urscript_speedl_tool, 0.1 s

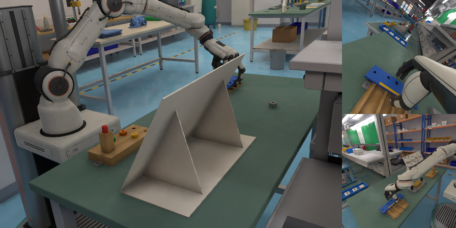R 230 422 1416, 5 100 -4, 83 -6 -55, 68, tips 21 21 177, 33 111 178, 9 111 178, -14 57 94, -30 55 84. Base. Camera 465, -3 37 93, 100 7 0

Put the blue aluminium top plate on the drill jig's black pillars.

speedl(in_tool([0.002, 0.001, 0.025, 0.00, 0.00, 0.00]), a=5)
rq_move(127)
set_thumb([0.000, 0.000, 0.000])
set_index([0.000, 0.000, 0.000])
set_middle([0.000, 0.000, 0.000])
set_ring([0.000, 0.000, 0.000])
set_little([0.000, 0.000, 0.000])
set_base([0.000, 0.000, 0.00])
